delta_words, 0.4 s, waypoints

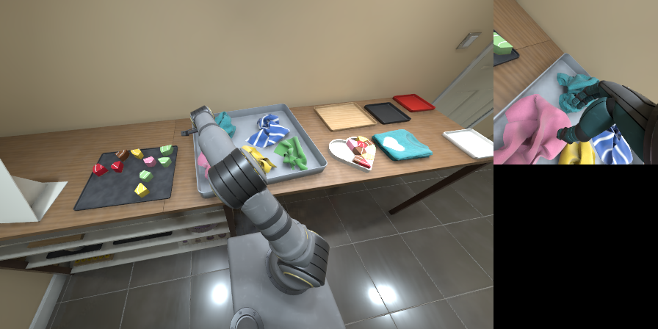R -167 512 545, 0 100 0, -13 0 99, 49, tips 12 9 105, 18 70 105, 3 70 106. Base. Head -10 52. Camera 678, 0 79 62, 100 0 0

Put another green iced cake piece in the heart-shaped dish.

R right 1 open 1t500501500i500500500m500500500 B510601500
